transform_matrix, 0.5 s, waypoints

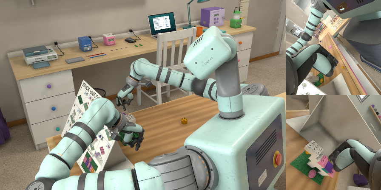R 644 -134 158, 0 0 -100, 34 94 0, 0, tips 18 37 68, 14 40 105, 5 37 63. L 349 99 212, -1 -3 -100, 26 97 -3, 0, tips 18 -37 67, 15 -40 105, 5 -37 63. Base. Camera -204 643 797, 61 -65 -45, -74 -67 -4
right matrix: -0.940 0.341 0.001 0.644 0.341 0.940 -0.003 -0.134 -0.002 -0.002 -1.000 0.158; gripper: 0.000; thumb: 0.018 0.037 0.068; index: 0.014 0.040 0.105; middle: 0.005 0.037 0.063
left matrix: -0.965 0.260 -0.013 0.349 0.261 0.965 -0.026 0.099 0.006 -0.029 -1.000 0.212; gripper: 0.000; thumb: 0.018 -0.037 0.067; index: 0.015 -0.040 0.105; middle: 0.005 -0.037 0.063
base: 0.000 0.000 0.000

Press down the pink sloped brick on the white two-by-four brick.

right matrix: -0.940 0.341 0.001 0.643 0.341 0.940 -0.003 -0.134 -0.001 -0.002 -1.000 0.137; index: 0.014 0.041 0.105
left matrix: -0.965 0.260 -0.013 0.349 0.261 0.965 -0.026 0.099 0.006 -0.029 -1.000 0.211; thumb: 0.018 -0.038 0.067
